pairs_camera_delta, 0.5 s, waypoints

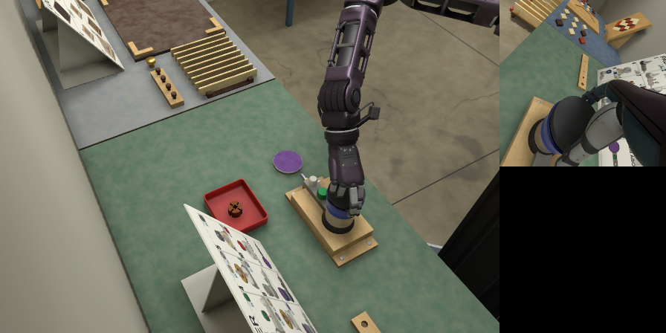R 198 53 877, 0 62 78, 19 77 -61, 81, tips 13 -11 103, 20 89 104, 5 90 105, -8 34 55, -18 33 50. Base. Camera 861, 0 -63 -78

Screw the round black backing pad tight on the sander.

position x=+0 y=+1 z=+0 rotation rx=+0.0 ry=-35.9 rz=-44.7 thumb thumb_x=+0 thumb_y=-1 thumb_z=+0 index index_x=+0 index_y=+1 index_z=+0 middle middle_x=+0 middle_y=+0 middle_z=+0 ring ring_x=+0 ring_y=+0 ring_z=+0 little little_x=+0 little_y=+0 little_z=+0 | base forward=+0 left=+0 turn_left=+0.0
